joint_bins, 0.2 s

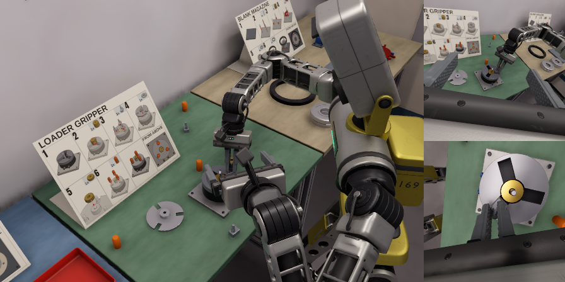R joints 81 46 -83 118 -89 76 -12, 377 -92 110, -2 31 -95, 99 -12 -5, 11. L joints 42 56 17 121 -60 86 -5, 342 223 424, 37 -88 -30, -92 -40 5, 110. Torso joints 424. Base. Camera 306 822 990, 11 -76 -64, -99 -13 -1

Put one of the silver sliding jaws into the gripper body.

127 128 127 127 127 127 127 0 128 128 128 128 128 128 128 255 128 128 128 128
